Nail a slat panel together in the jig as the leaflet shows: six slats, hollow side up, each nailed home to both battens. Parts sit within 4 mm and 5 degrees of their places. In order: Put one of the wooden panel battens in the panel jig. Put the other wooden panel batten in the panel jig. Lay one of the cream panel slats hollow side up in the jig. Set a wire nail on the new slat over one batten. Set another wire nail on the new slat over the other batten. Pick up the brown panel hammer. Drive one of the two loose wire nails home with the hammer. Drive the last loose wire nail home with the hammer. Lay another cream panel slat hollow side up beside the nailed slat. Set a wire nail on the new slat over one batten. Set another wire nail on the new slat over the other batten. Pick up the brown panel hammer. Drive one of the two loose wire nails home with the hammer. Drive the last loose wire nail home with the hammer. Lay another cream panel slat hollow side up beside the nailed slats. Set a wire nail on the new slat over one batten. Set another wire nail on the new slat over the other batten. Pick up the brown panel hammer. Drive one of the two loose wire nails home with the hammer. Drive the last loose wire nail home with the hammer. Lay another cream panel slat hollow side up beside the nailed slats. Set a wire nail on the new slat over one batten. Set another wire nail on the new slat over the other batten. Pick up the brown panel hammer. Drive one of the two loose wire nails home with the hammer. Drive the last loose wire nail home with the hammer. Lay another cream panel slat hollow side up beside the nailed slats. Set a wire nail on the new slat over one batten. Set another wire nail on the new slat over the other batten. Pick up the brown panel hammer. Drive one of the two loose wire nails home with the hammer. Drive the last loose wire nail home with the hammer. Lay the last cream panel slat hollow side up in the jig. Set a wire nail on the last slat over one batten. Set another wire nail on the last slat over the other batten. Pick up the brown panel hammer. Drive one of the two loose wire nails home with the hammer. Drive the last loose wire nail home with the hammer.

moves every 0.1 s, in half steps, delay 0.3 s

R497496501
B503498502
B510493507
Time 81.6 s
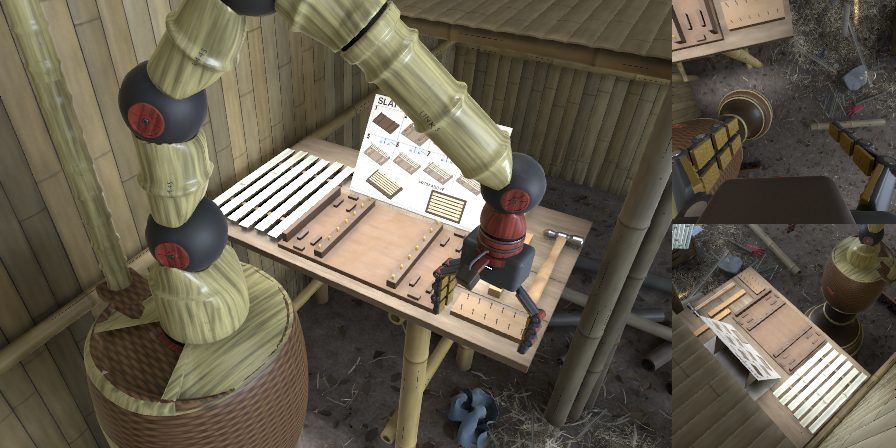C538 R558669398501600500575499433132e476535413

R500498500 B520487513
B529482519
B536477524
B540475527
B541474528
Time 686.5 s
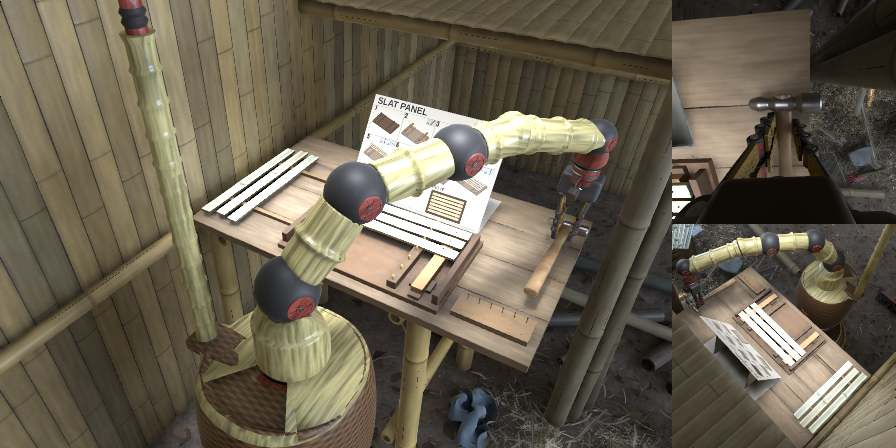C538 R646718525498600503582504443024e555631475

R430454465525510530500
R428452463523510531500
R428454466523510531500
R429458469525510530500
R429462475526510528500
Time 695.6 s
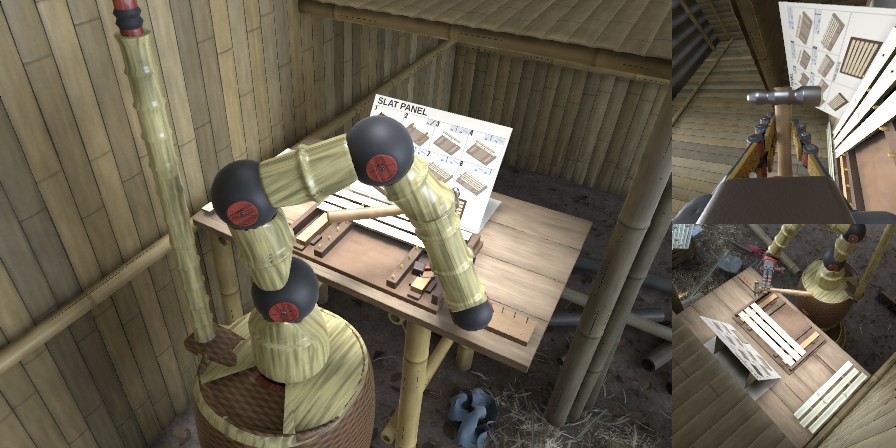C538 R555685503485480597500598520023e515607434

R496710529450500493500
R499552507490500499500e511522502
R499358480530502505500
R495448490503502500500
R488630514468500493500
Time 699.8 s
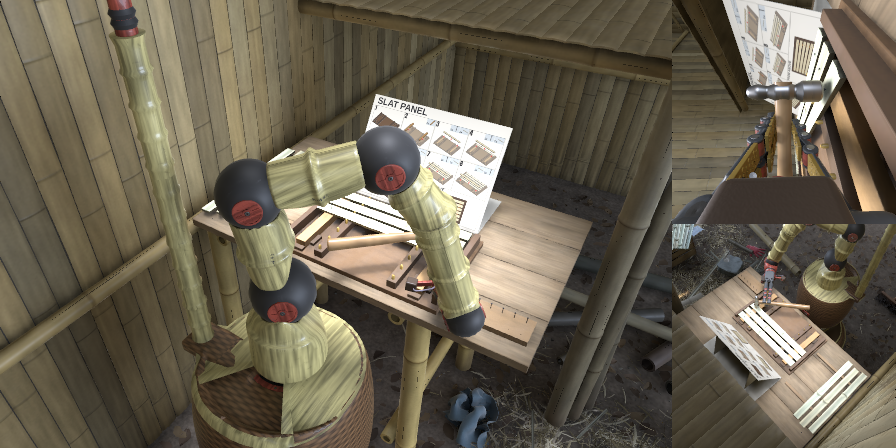C538 R553712508484503599505600497024e519613436

R496540507497500500500e513528503
R504338480537500506500
R498314472537500506500
R489412485
R497484497510498501500
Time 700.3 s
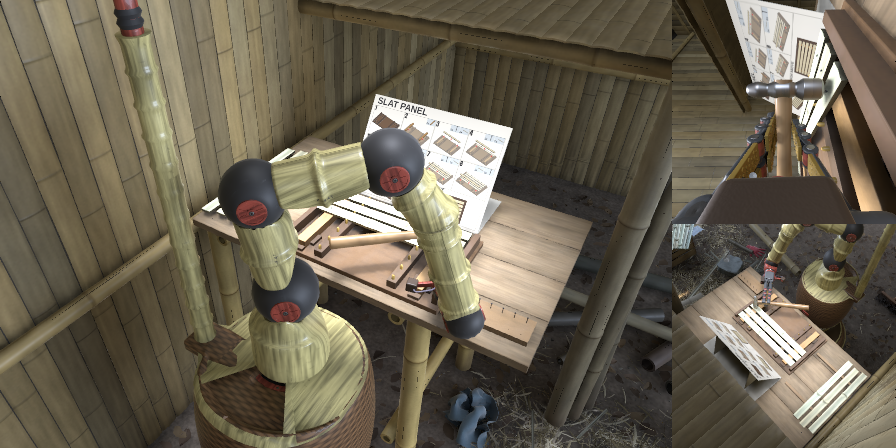C538 R554704507486497599502600503023e520614436

hold
hold
hold
hold
R497494500
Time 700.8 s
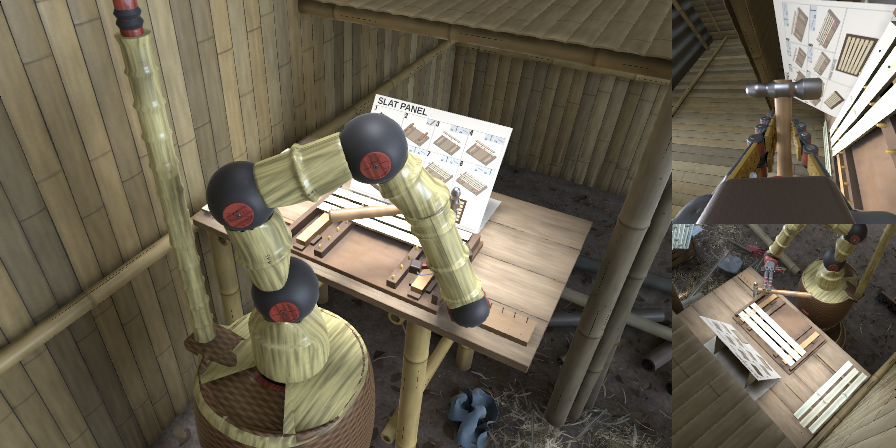C538 R554686504485484598500599516022e512606435

hold
hold
hold
hold
R494496500
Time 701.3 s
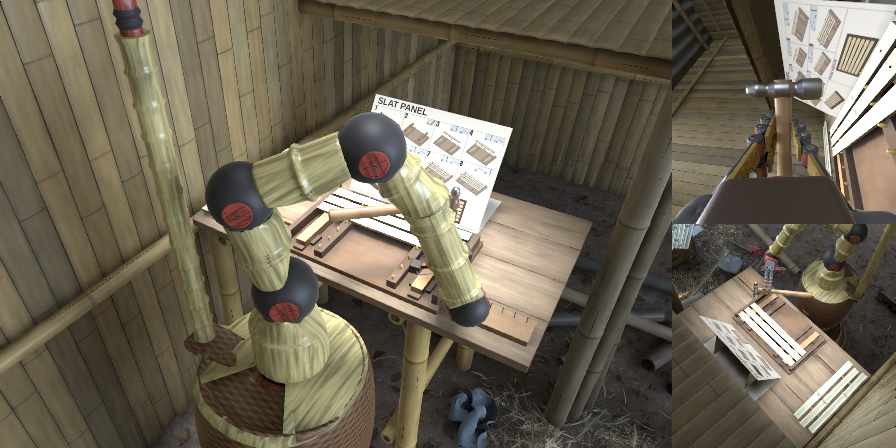C538 R553686504485484598500599516022e512606435

R493518505494500498500
R496632520468502493500
R497710527451502492500
R498552506489500501500
R499358480529500504500
R495450490504500501500
R490630515470500495500
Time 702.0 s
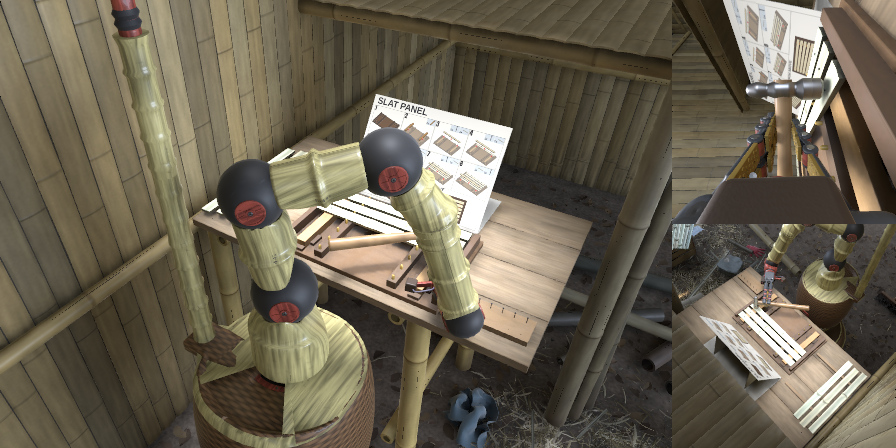C538 R553712508485503599505600497025e520614436

R498542509497500503500e519530503
R502360483533500505500
R496450489504500501500
R489628512468500493500
R496542507497500500500
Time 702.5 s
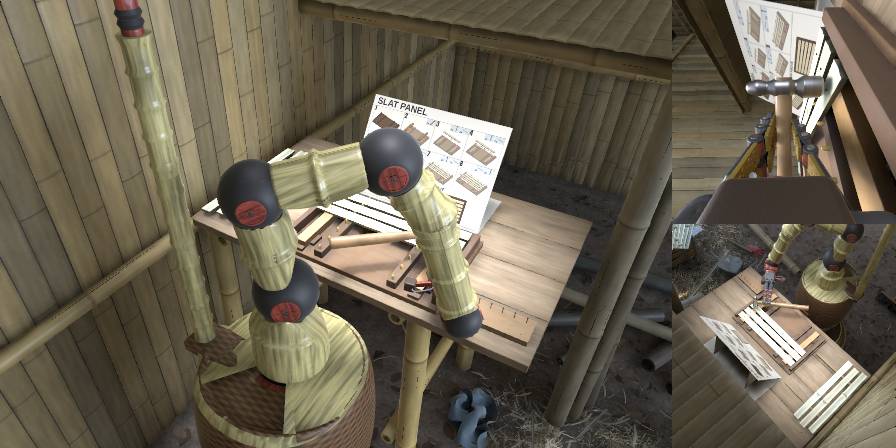C538 R553704508486497599502600503022e519613436

R502360483533500505500
R496452489504498504500
R489628512468498493500
R496540507497500500500
R502358483533502505500
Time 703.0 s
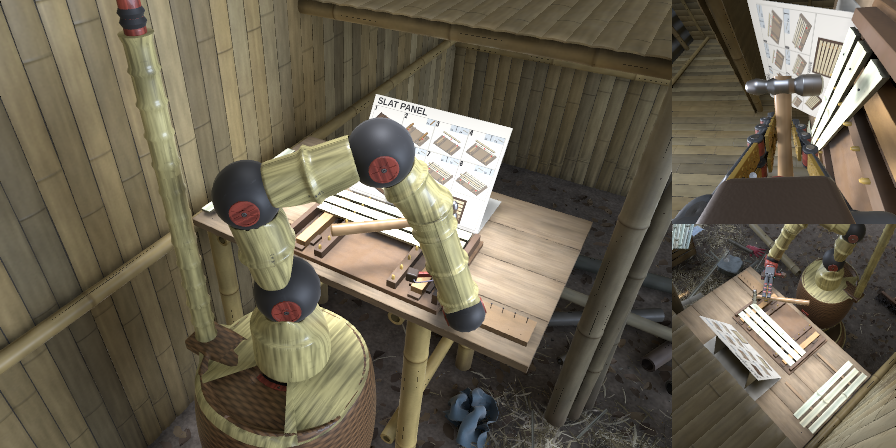C538 R553695506486493599502600507022e515609435

R496448489506500502500
R489628512468498493500
R498540506497498500500e517528505
R503358481531500504500
R496450489504502501500
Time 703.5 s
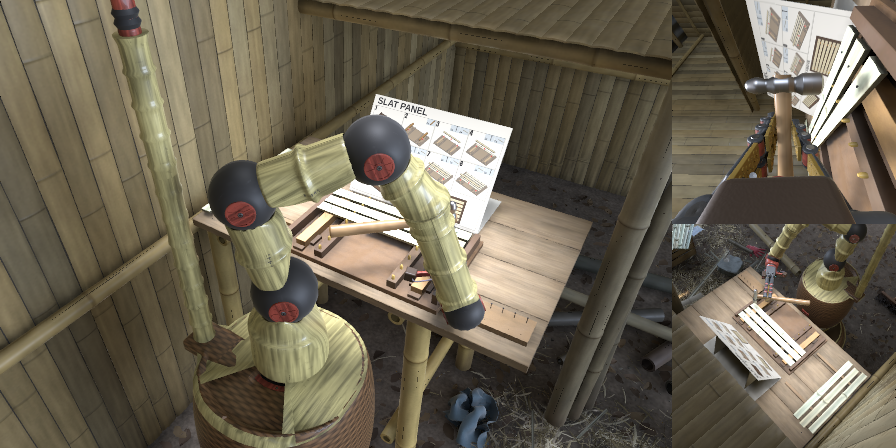C538 R551704507485501599503600500022e514607435

R488628514468500493500
R496540507497500500500
R504336480537500506500
R497316470537498506500
R489412485
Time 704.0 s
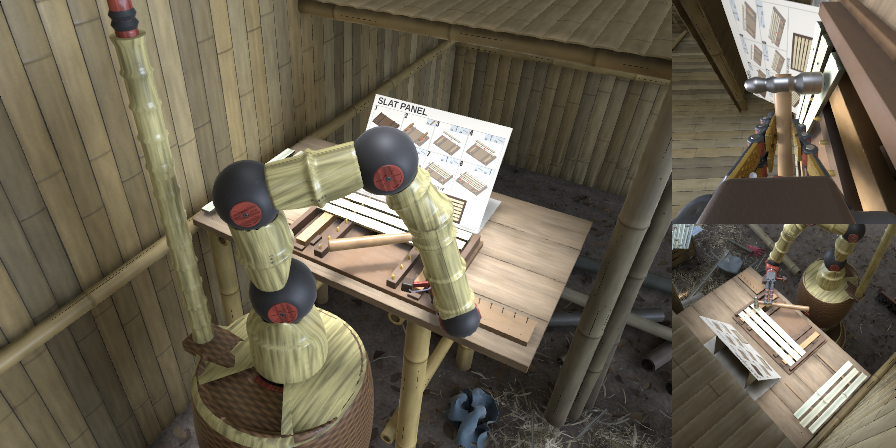C538 R551713508485505599504600496025e519613436

R497480497
hold
hold
hold
hold
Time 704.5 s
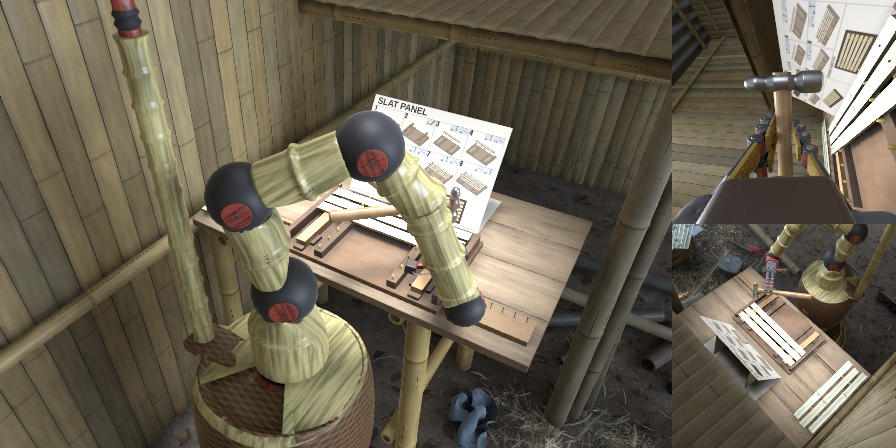C538 R551687505485485598500599515022e512605435

hold
R497496500501500499500
hold
R500496500
R511496499496498496500
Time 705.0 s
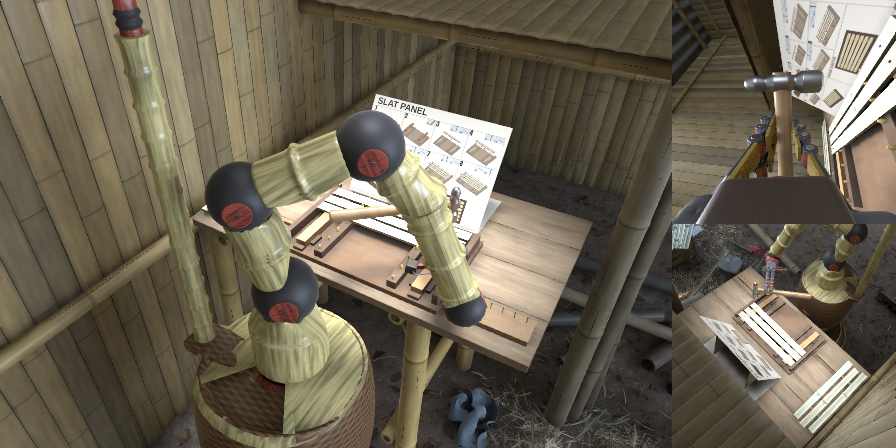C538 R551687505485485598500599515022e512605435

R524498500490494494500
R541502502480488490500
R555504504475486486500
R563504505472484486500
R564504503471484485500
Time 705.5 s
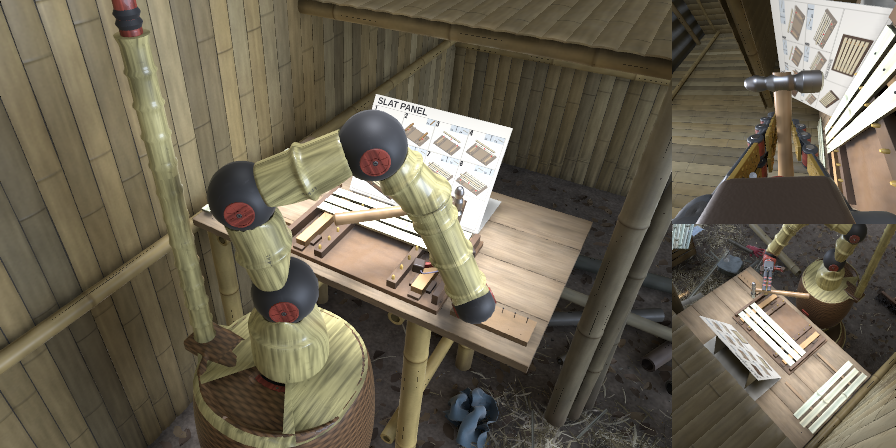C538 R555687505481490598502599510022e513605435

R564504503472484483500
R562504502472486483500
R562504502471486485500
R564502503471486485500
R564504503472484483500
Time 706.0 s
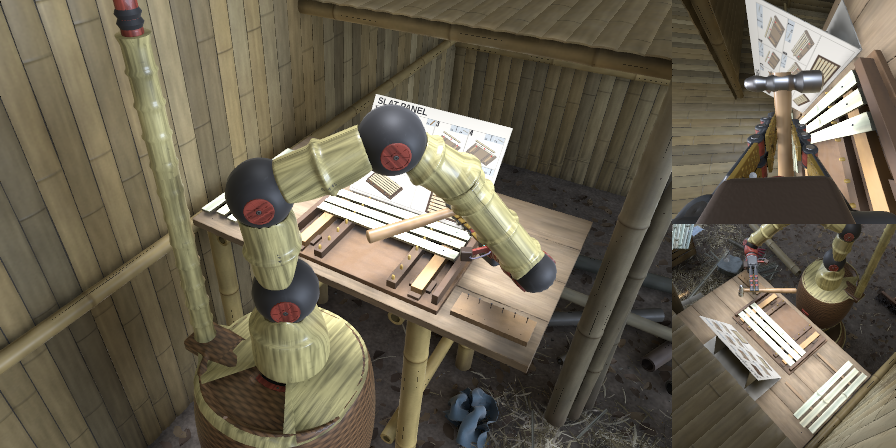C538 R572690506466519592515598485022e520604436

R562504502472484483500
R562504502471484485500
R564504503471486485500
R564504503472486483500
R562506502472484483500
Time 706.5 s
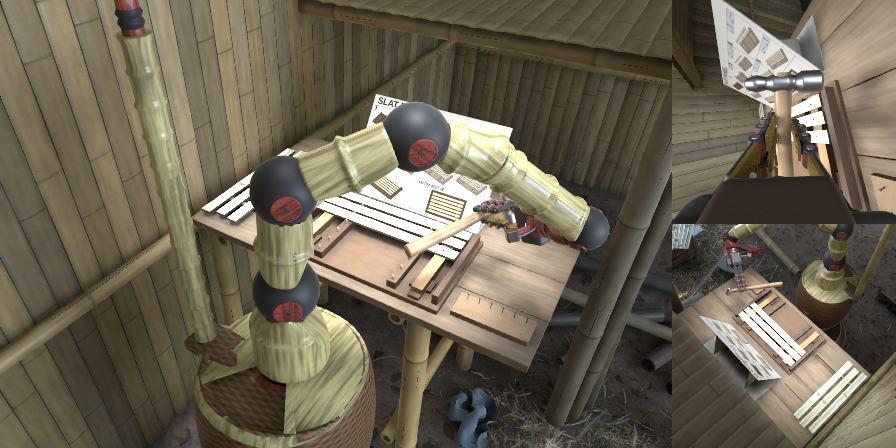C538 R590692506457548577532587463022e529604440

R560508505472484483500
R560512508472484483500
R559514512473486482500
R559518512476486479500
R556522515477488475500
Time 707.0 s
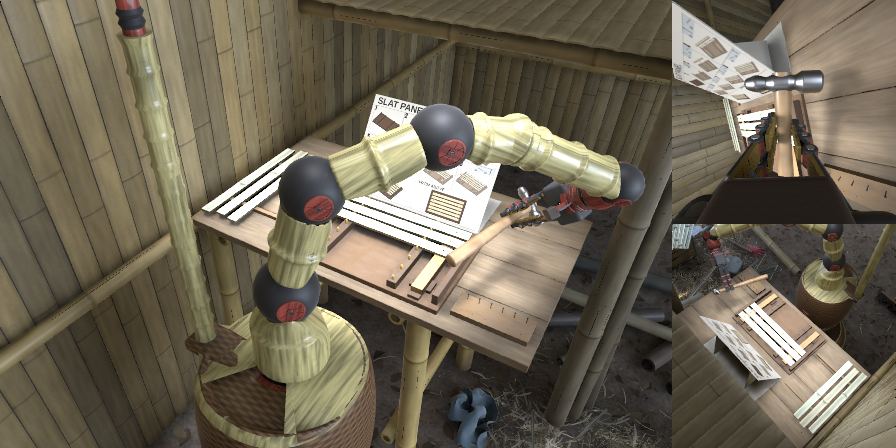C538 R608695508455572554549570448022e541609448

R555524516478488473500
R552528519480490472500
R552532522480490469500
R551534524478488470500
R551532524478488470500
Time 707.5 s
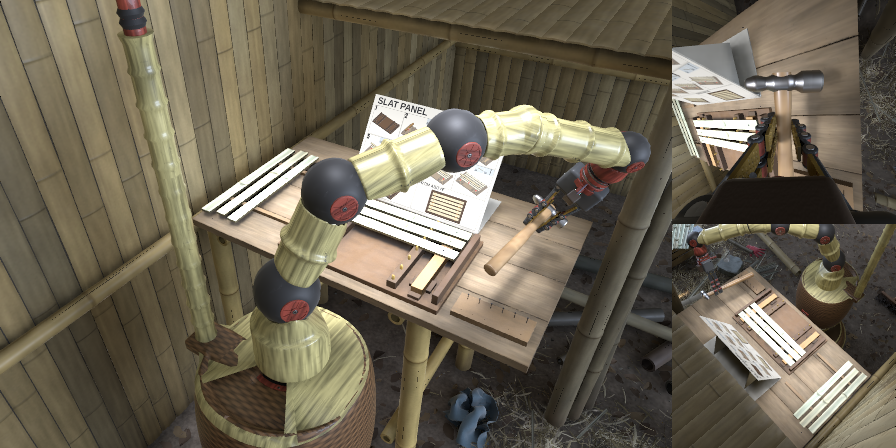C538 R624702512466589530567545441022e549616457

R551534524480488472500
R550536522480488472500
R542546519483490474500
R532554518487492478500
R516560509492496488500
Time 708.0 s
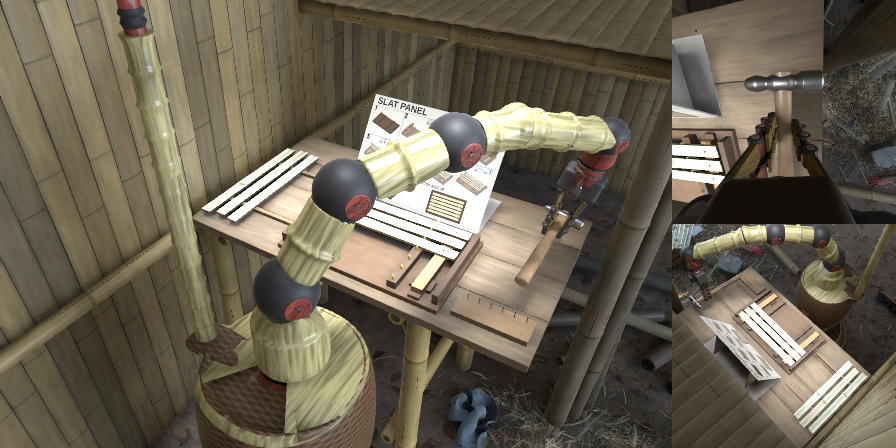C538 R637711517486598511580518442022e552622468

R503556503
R497544497
R497524497
R496506499
R496498499
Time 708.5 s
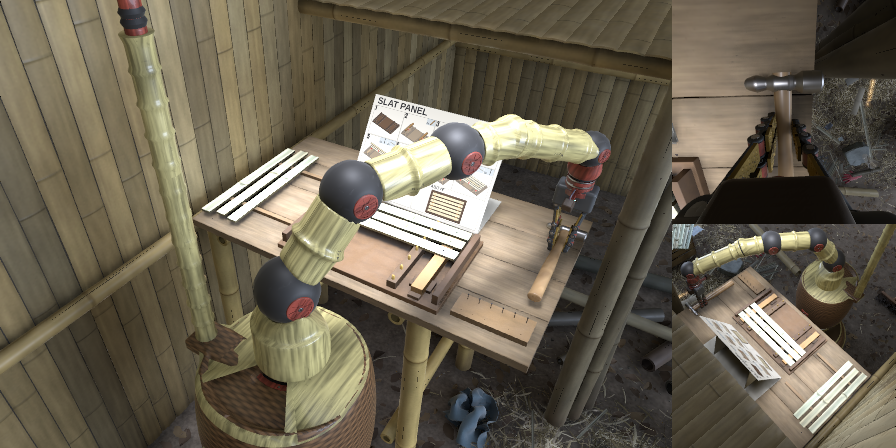C538 R645728521499600500584500446022e554631475

R496496499501500499500
Re503522505
hold
hold
R497498500500500500520
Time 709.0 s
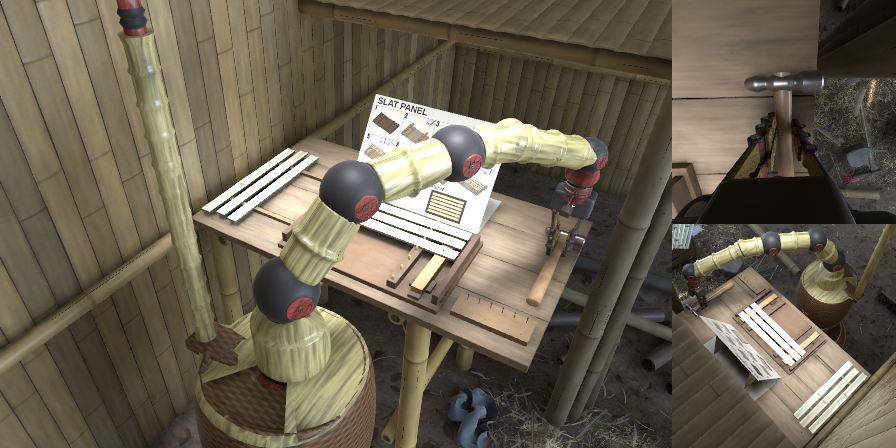C538 R645731521500600500584500446022e554632475

hold
hold
hold
hold
R497496497
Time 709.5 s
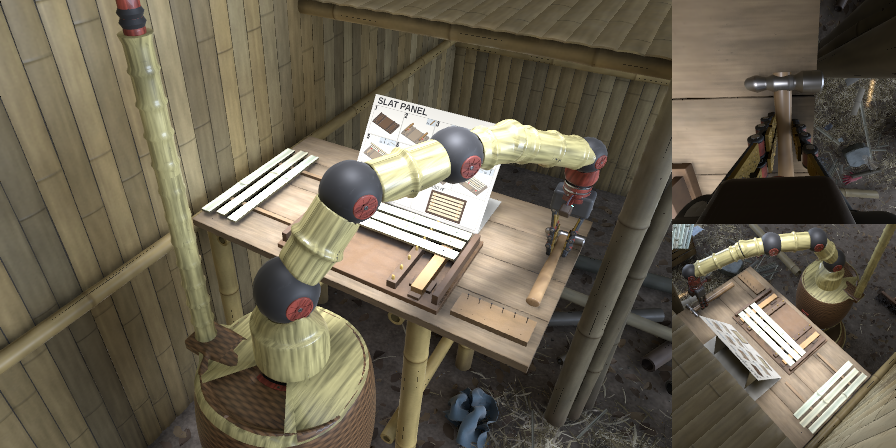C538 R645731521500600499584500446022e554633475

hold
hold
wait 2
R496482499
R497466500
R505446510501502499500
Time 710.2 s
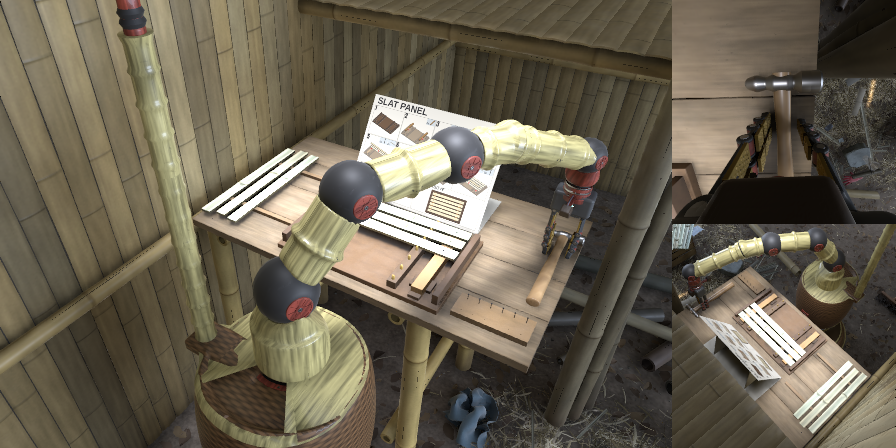C538 R645731521500600500584500446042e554633475

R510438519
R514448523500504500500
R511468518
R505486510
hold
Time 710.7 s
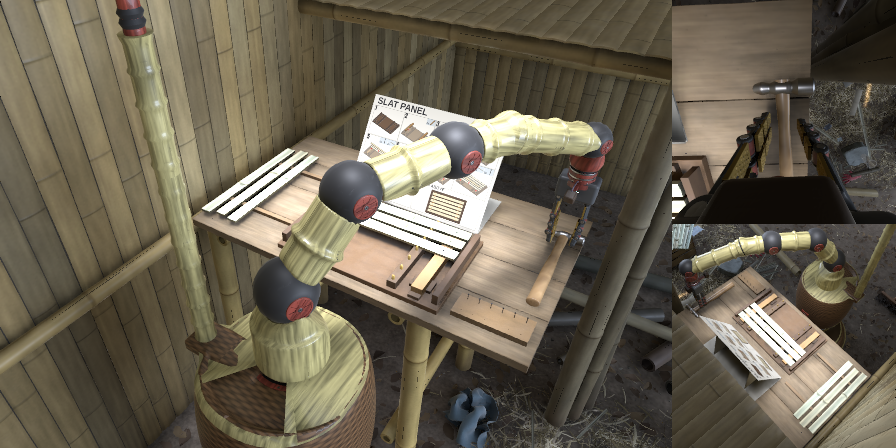C538 R646722523500600500584500445042e554631475

hold
R497494500
hold
hold
hold
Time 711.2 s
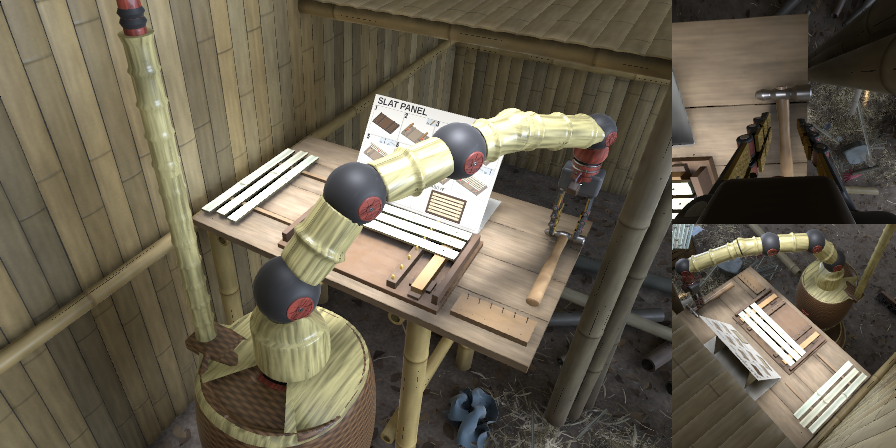C538 R648718526500600500583500444042e556632477

hold
R500510503
R506528505500498500500
R506540505
R500542503500498500500
R497536500
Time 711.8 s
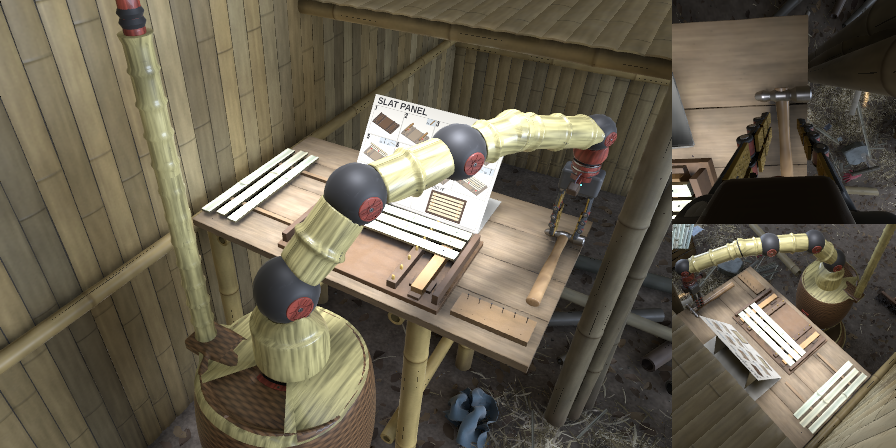C538 R648720526500600500583500444042e556633477

R496530499
R497514497
R496502499
hold
R497496500500500500460
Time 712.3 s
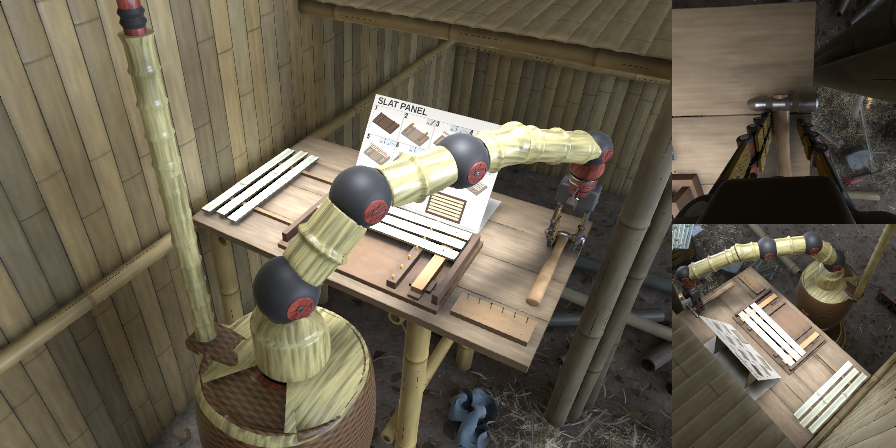C538 R649730527499600500584500445042e558638478

R499496499500500500460
R499496499500500500460e503520503
Re503518503
Re502518504
R496496499501500499460
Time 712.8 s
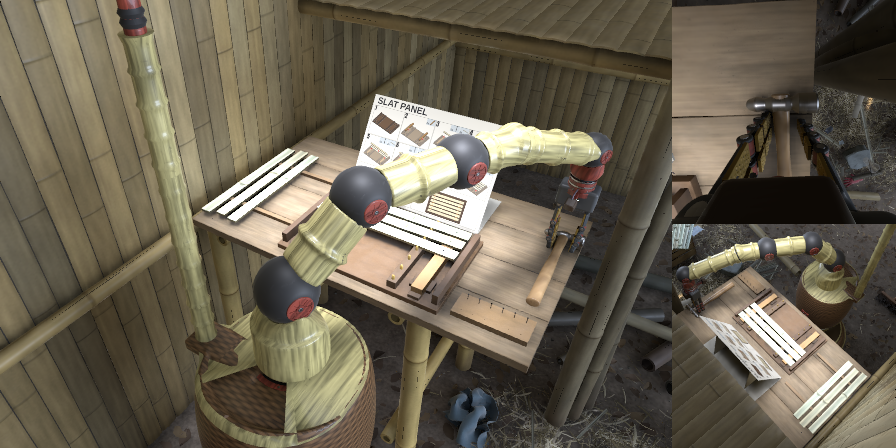C538 R649730527499600500584500445042e559639478

hold
Re505524507
hold
hold
hold
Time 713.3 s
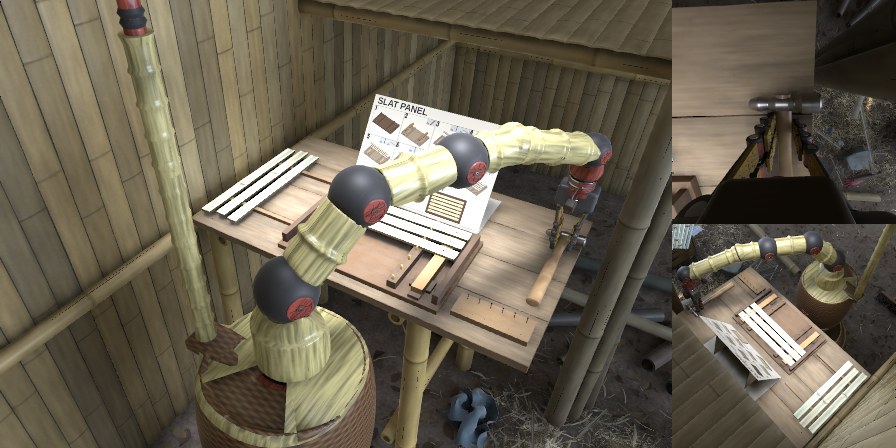C538 R649730527500600500584500445024e558638478

hold
R499474499
R496450499
R487420494503502503500
R471406485508504509500
R456416474514506518500
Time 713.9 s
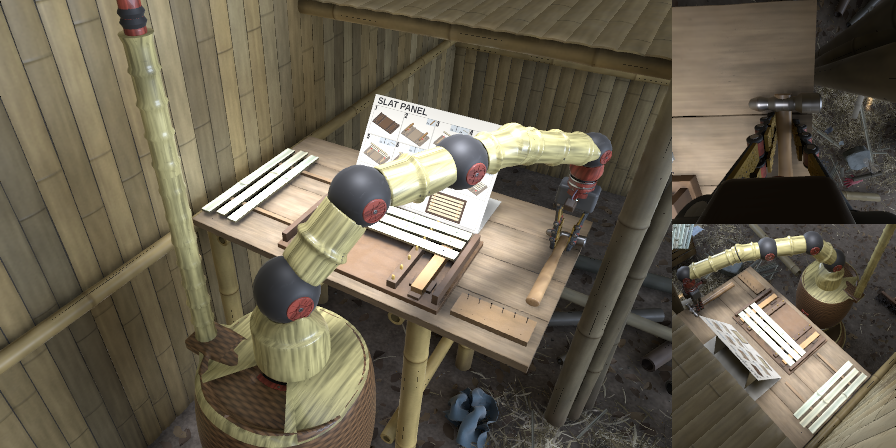C538 R649730527500600500584500445024e558639478

R441438467520510526500
R434452463522512530500
R432452462523512531500
R430450462525510530500
R428454463525510530500
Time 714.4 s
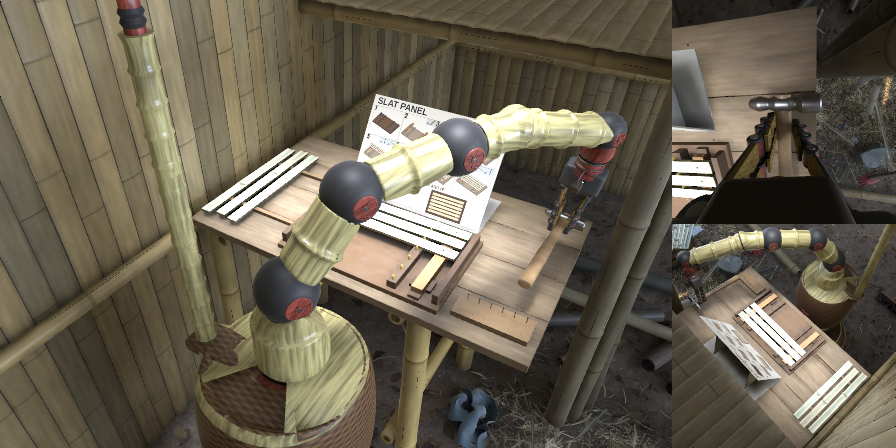C538 R643713523492599508581511443024e554626471

R427454468523510531500
R426458472523510531500
R419460480523510528500
R408462486524508527500
R398464495526506525500
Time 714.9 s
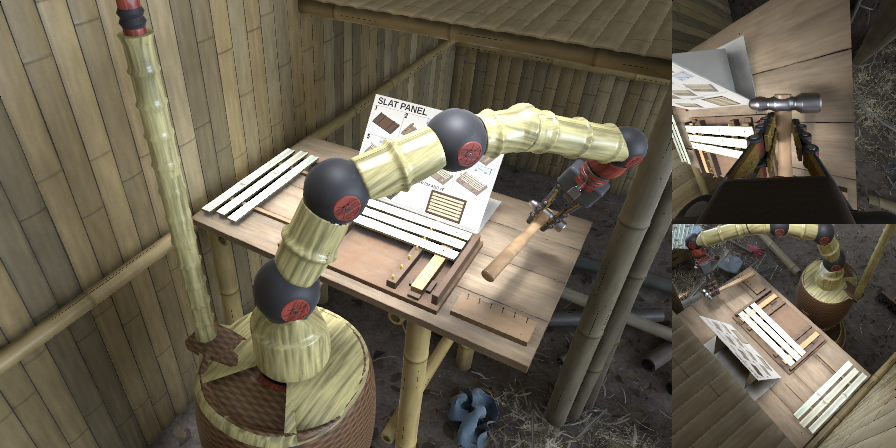C538 R623701513466588533566547441024e549616458

R388470506526506525500
R386474514526504525500
R385476519524504524500
R386478520525504522500
R385478519525504522500
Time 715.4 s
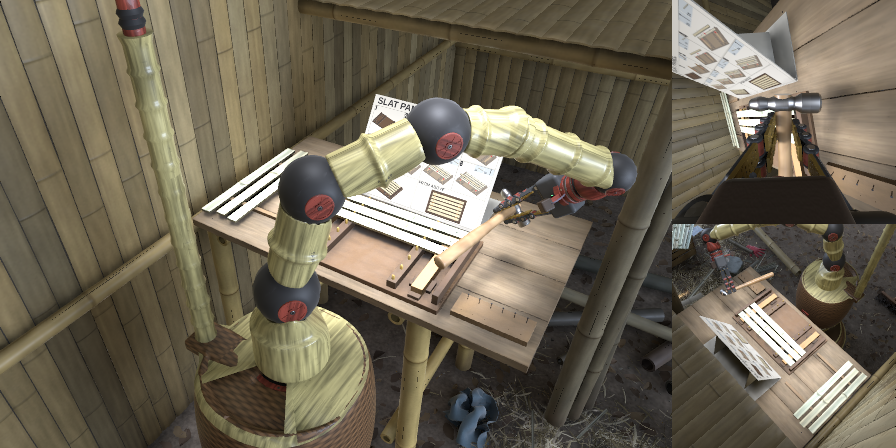C538 R599694511452569554548572450024e538606449

R385480519525504522500
R385480519525504522500
R385480521525504522500
R385478521525504522500
R387478523525504522500
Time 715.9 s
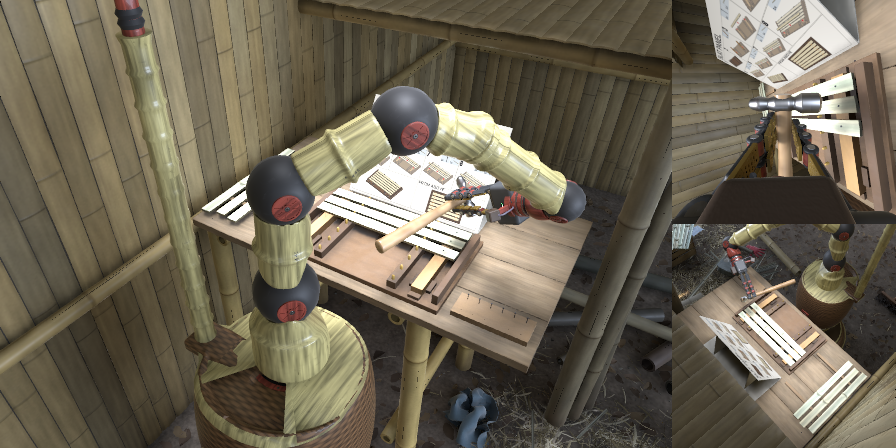C538 R570689516443545569530589467024e524600446

R388480527525504522500
R389482532524502521500
R392484538522500517500
R395484543519500514500
R397484548518498513500
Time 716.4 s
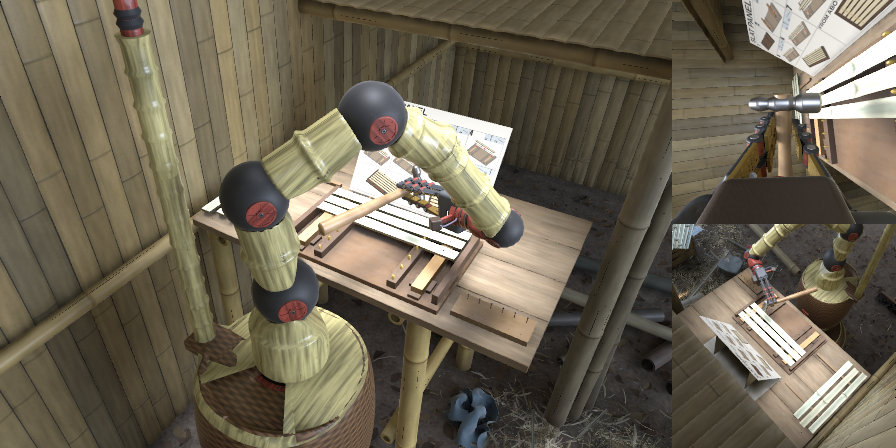C538 R540685522441517579511599487024e512598445

R398484552518498510500
R401486554518500510500
R403486556518500510500
R407488551516500512500
R426490539513498509500
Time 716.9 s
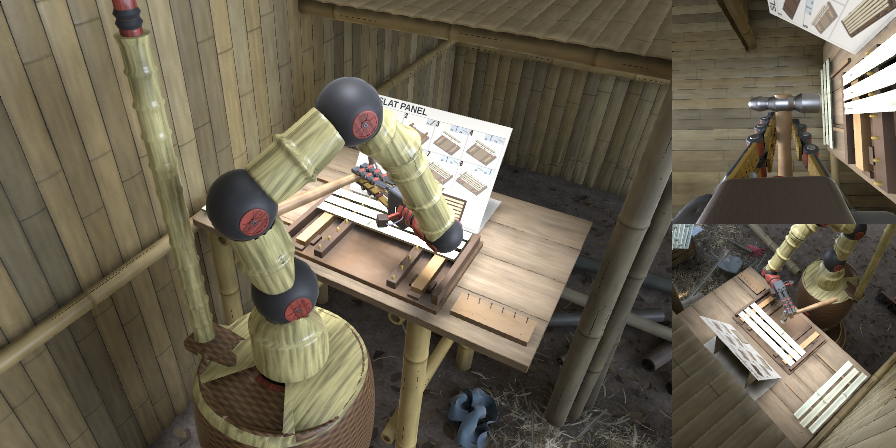C538 R516682533440497580499600503024e503598450

R450492523509498505500
R476494509
R493494502503500503500
Re482518484
Re481516483
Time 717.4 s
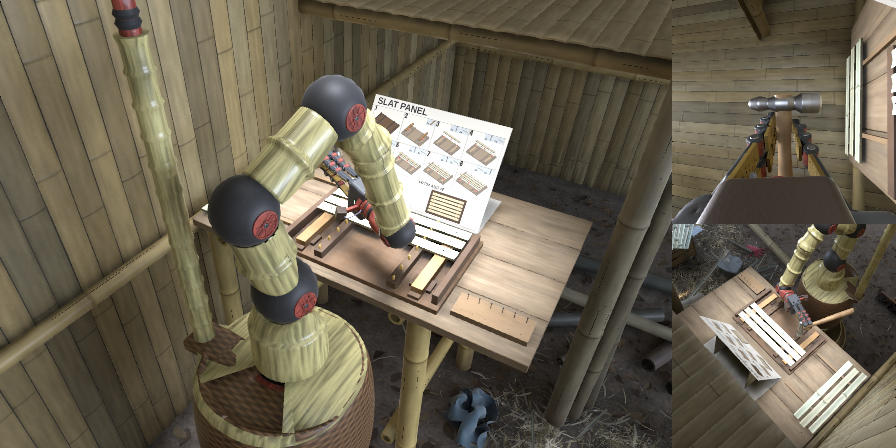C538 R493680547441482579491598516024e498600458

Re485510487
Re491506492
Re496506496
R500496497
hold
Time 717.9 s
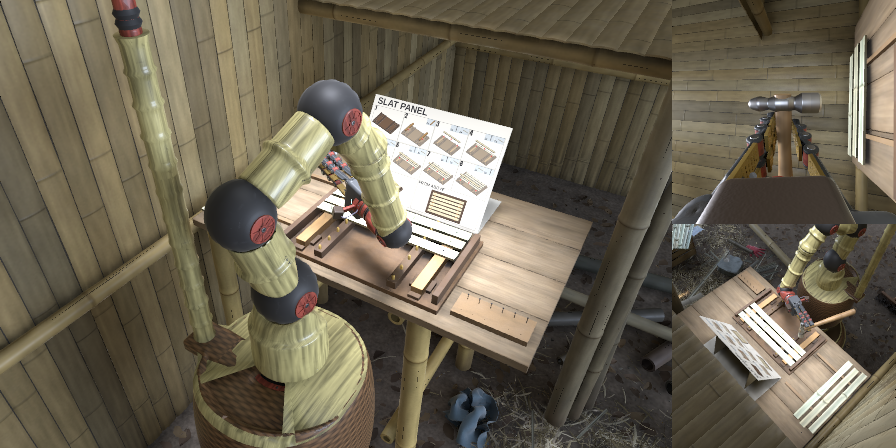C538 R491679548441480578490598517024e496602457

hold
hold
hold
R503496497
R504496496
hold
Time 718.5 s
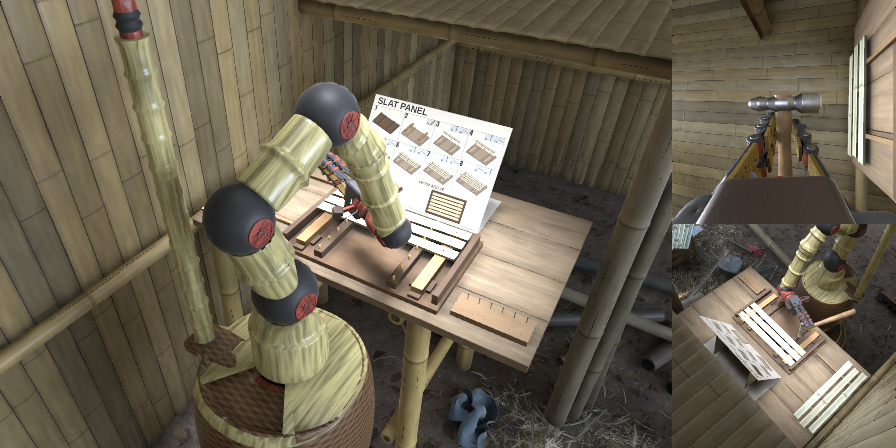C538 R491680548441480578490598517024e496603456

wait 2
R500494494
R498516493497500497500
R491628510476502482500
R484708524461502471500
R496552504491502495500
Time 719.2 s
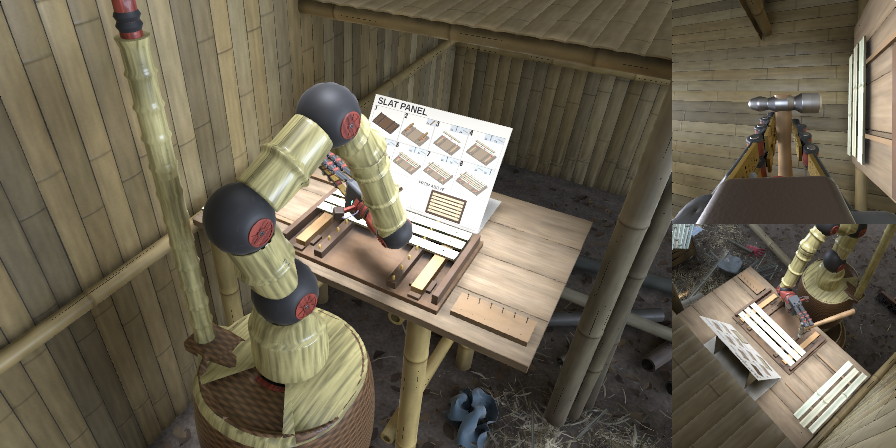C538 R491680548441480578490598517024e496603456

R511360478524500518500
R500446484503500503500
R484628510475498480500
R498544509496500499500
R515364486527500521500e471464461
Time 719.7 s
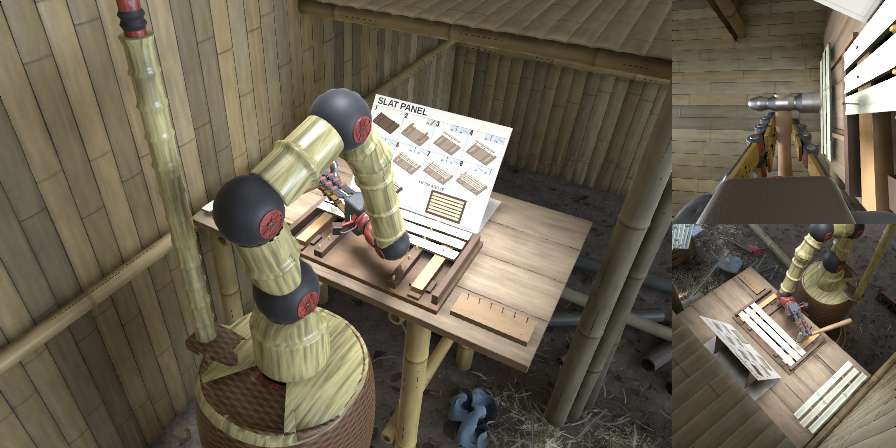C538 R491691549442489580496599510024e498605458

R502444486504500504500
R482624503476500482500
R496542504496500499500
R517340483530500524500
R514310469530498521500
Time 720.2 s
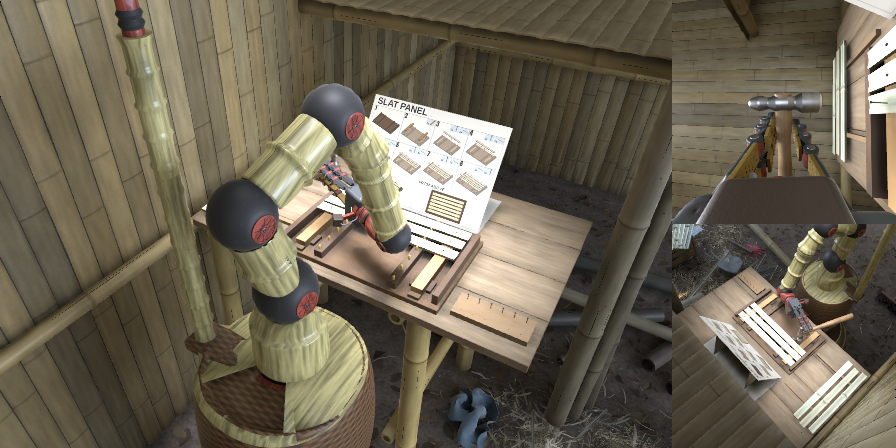C538 R491688549441488580495599512024e498604458

R500410473
R501482496
R506496505503500503500
R503494500
hold
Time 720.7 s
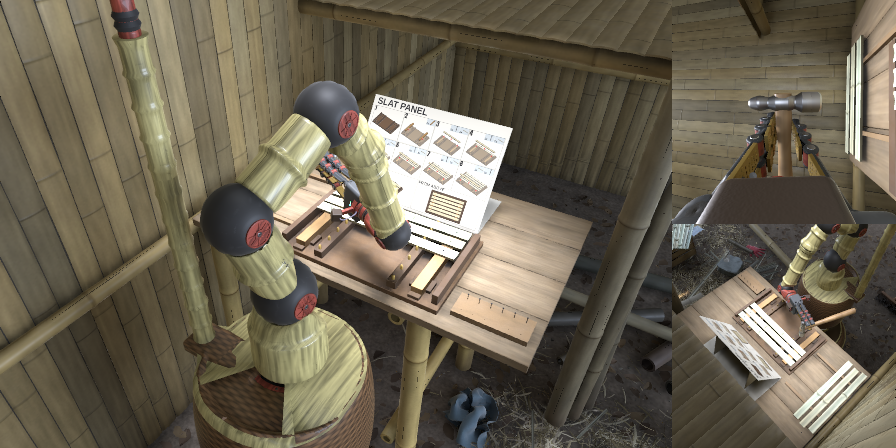C538 R490680546441481579491598517023e495602455

hold
hold
hold
R501496501
R498520506494498498500
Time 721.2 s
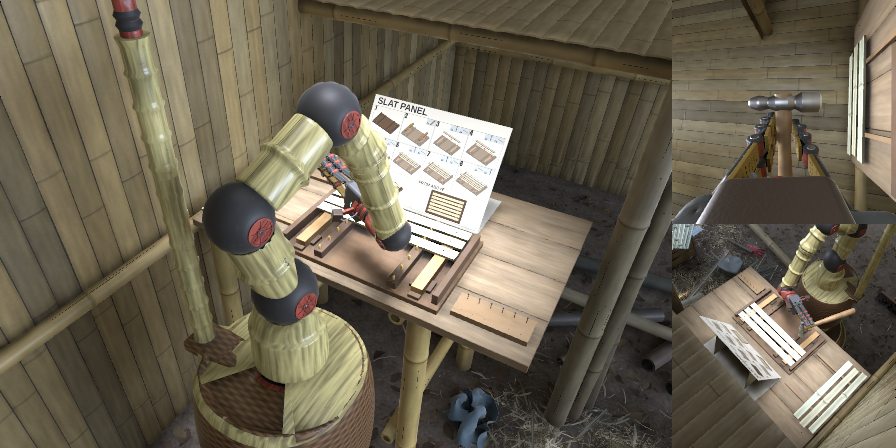C538 R491680546442480579490598518023e496602456

R490632520473500482500
R485710526460502470500
R496552504491502495500e508518512
R511358478524500518500e463462451
R500448484504500504500
